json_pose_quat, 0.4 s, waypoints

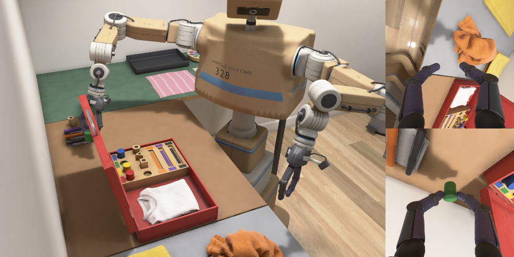R 503 -414 104, 41 1 -91, -2 100 0, 23, tips 0 -19 146, 0 20 147. L 451 351 147, 43 -4 -90, 89 -10 44, 40, tips 0 28 146, 0 -28 147. Base. Camera 1283 555 905, -70 -45 -55, -54 84 1
{"right": {"position": [0.503, -0.414, 0.104], "rotation": [0.211, -0.011, 0.977, 0.001], "gripper": 0.023, "thumb": [0.000, -0.019, 0.146], "index": [0.000, 0.020, 0.147]}, "left": {"position": [0.451, 0.351, 0.147], "rotation": [0.162, 0.725, 0.651, 0.154], "gripper": 0.040, "thumb": [0.000, 0.028, 0.146], "index": [0.000, -0.028, 0.147]}, "base": [0.000, 0.000, 0.000]}

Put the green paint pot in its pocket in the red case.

{"right": {"position": [0.471, -0.358, 0.121], "rotation": [0.205, -0.071, 0.976, 0.014], "gripper": 0.008, "thumb": [0.000, -0.007, 0.142], "index": [0.000, 0.003, 0.141]}, "left": {"position": [0.452, 0.351, 0.146], "rotation": [0.164, 0.727, 0.649, 0.154], "thumb": [0.000, 0.029, 0.146]}, "base": [0.000, -0.001, 0.000]}
